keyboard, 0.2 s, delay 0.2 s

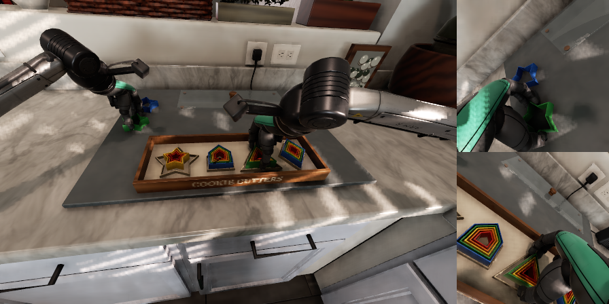R 89 272 296, 0 100 1, -12 -1 99, 57, tips 15 11 124, 24 83 125, 6 83 125, -10 41 66, -21 39 59. L -264 282 435, -1 100 0, 12 0 -99, 46, tips 15 -16 124, 25 -77 125, 6 -77 125, -10 -43 56, -22 -42 51. Base. Head -11 31. Camera 315, 4 67 74, 100 -6 0

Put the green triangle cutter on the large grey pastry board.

R> r3 x22 thumb 1 11 -1 index 0 -5 0 middle 0 -5 -1 ring 0 0 -3 little 0 0 -3 L> r1 z3 thumb 0 4 0 index 0 -3 0 middle 0 -2 0
